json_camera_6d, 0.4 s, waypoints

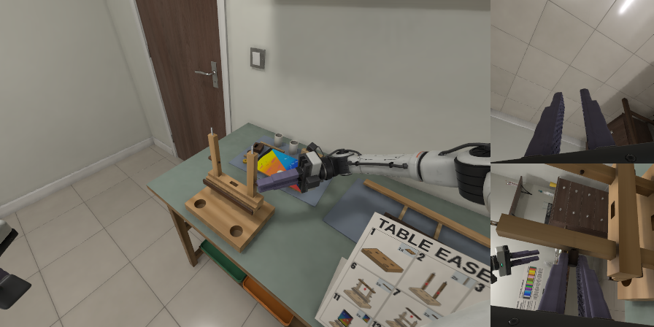R 48 64 582, -96 25 -8, 12 67 73, 13. L -397 212 318, -43 60 67, -3 74 -68, 24. Base. Head -20 40. Camera 1380, 0 -77 -64
{"right": {"position": [0.048, 0.064, 0.582], "rotation": [-0.237, -0.697, 0.677, 0.118, 0.671, 0.732], "gripper": 0.013}, "left": {"position": [-0.397, 0.212, 0.318], "rotation": [0.904, 0.306, 0.299, -0.026, 0.737, -0.676], "gripper": 0.024}, "base": [0.000, 0.000, 0.000], "head": [-0.350, 0.697]}

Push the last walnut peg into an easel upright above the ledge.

{"right": {"position": [0.048, 0.064, 0.582], "rotation": [-0.234, -0.696, 0.679, 0.118, 0.673, 0.730], "gripper": 0.024}, "left": {"position": [-0.397, 0.212, 0.318], "rotation": [0.905, 0.305, 0.297, -0.026, 0.736, -0.676], "gripper": 0.023}, "base": [0.000, 0.000, -0.001], "head": [-0.347, 0.698]}
